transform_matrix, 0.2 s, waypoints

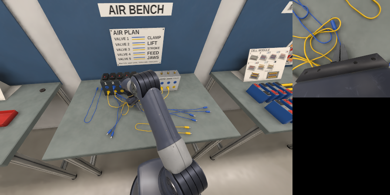R 520 138 15, -35 -36 -87, -72 70 0, 2. Base. Camera 20 146 657, 69 -8 -72, -11 -99 0
matrix: -0.604 -0.717 -0.349 0.520 -0.621 0.697 -0.358 0.138 0.500 0.000 -0.866 0.015; gripper: 0.002
base: 0.000 0.000 0.000

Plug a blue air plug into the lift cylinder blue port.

matrix: -0.599 -0.724 -0.343 0.521 -0.627 0.690 -0.361 0.157 0.498 -0.001 -0.867 0.022; gripper: 0.000
base: 0.000 -0.001 0.000
